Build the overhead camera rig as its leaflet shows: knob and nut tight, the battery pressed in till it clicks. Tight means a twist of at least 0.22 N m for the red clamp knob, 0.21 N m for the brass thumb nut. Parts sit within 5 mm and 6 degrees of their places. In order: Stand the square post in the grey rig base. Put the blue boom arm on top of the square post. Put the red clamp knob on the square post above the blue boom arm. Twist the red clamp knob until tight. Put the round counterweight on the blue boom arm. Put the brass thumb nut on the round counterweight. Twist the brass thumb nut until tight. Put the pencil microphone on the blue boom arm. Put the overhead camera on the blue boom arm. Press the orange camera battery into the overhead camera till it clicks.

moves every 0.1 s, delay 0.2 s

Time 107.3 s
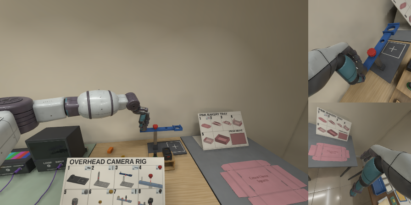C517 R687551275500600500541500591119t521487652i530630654m506630655e652537148 L480599424498600501462501408046t521477653i530410655m505411654e376537333 E525517

L500483500t501499500i500500499m501498500
L499478500500498500500t501498500i500501500
L495477498500496500500t500492499i500505499m501503499e498491498
L486476492500492500500t501485498i500509499m500506499e491489491
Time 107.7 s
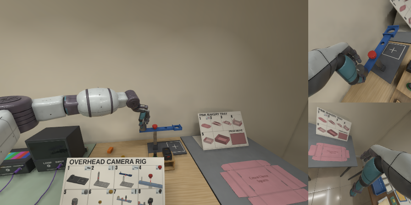C517 R687551275500600500541500591119t521487652i530630654m506630655e652537148 L479593424498600502463501407048t522477653i530409654m506408655e376536333 E525517

L476477486500487500500t499500500i501500500m500501500
L467486481499483500500t499504501i500497501
L464491480500482500500
L464504481500482500500
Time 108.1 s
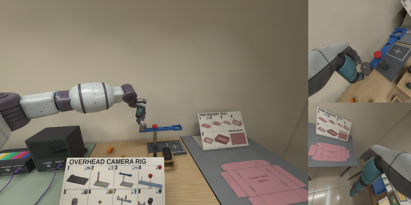C517 R687551275500600500541500591119t521487652i530630654m506630655e652537148 L470584419498600501480501402041t521472653i530411654m506411654e369533327 E525517

L467512483499482500500
L471519486499482501500
L475523488499482501500e491505492
L479528489499481501500e495504496
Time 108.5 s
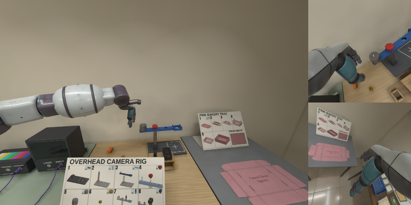C517 R687551275500600500541500591119t521487652i530630654m506630655e652537148 L456588412499600501507501400044t521474653i530410655m506410654e361537321 E525517

L483531490500481500500e498506499
L487534491500482500500e501507502
L489533492499482500500
L490534494499482501500
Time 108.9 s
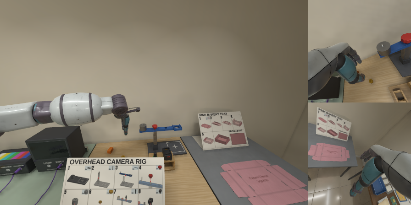C517 R687551275500600500541500591119t521487652i530630654m506630655e652537148 L448601407500600501534501406044t521474653i530410655m506410654e360540319 E525517

L491536495500482501500
L491537496500482500500
L491537496500482500500e509506509
L492538496500482500500e512505511
